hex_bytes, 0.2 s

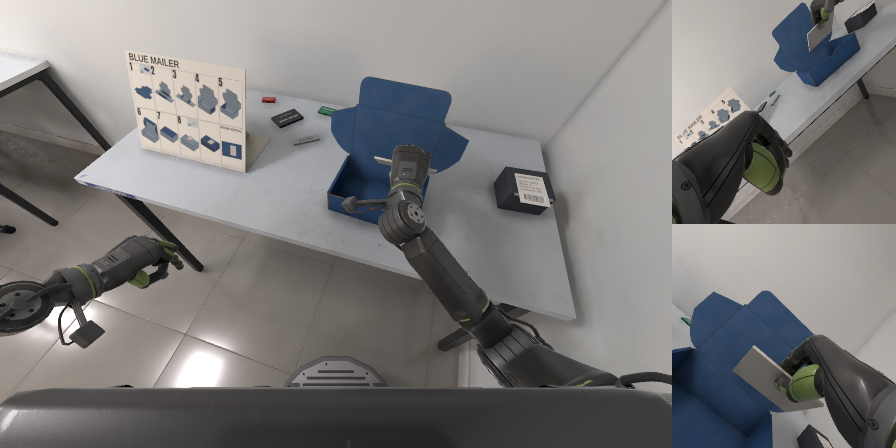R 161 430 476, 26 66 71, 7 -74 67, 0, tips 15 40 124, 20 54 126, 4 53 125, -12 51 121, -27 50 109. L -336 501 240, 18 94 30, -49 34 -80, 0, tips 21 -44 80, 17 -48 124, 6 -44 75, -10 -40 67, -22 -39 60. Base. Head 0 55. Camera 1418, 0 82 57, 100 0 0

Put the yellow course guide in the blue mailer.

9158298848AF8347D8FFF800800800800800800800800800800800800800800800800800800800800800FFF800800800800800800800800800800800800800800800800800800800800
